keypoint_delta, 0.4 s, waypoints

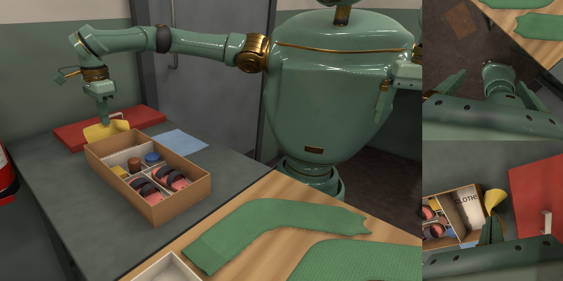R -307 309 702, 0 100 0, -68 0 73, 2. L 423 231 520, 0 100 0, -93 0 36, 110. Base. Camera 414, 0 47 88, 100 0 0

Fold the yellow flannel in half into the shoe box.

R520506480498500503504500497
